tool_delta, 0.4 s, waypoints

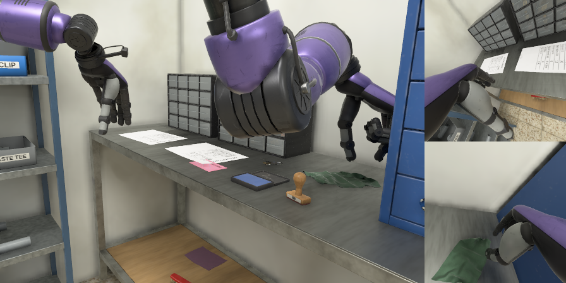R 448 231 910, 1 100 1, 100 -1 0, 31, tips 27 42 217, 28 122 219, 10 77 130, -17 70 116, -37 68 105. L -348 198 1161, 0 100 0, -11 0 -99, 168, tips 26 19 216, 37 -182 218, 7 -183 219, -22 -184 213, -49 -181 180. Camera 1207, 0 22 98, 100 -1 0

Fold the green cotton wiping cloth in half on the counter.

R488491498501499500501t500500500i500500500m500500500r500501500l500500500 L500500500500500500500
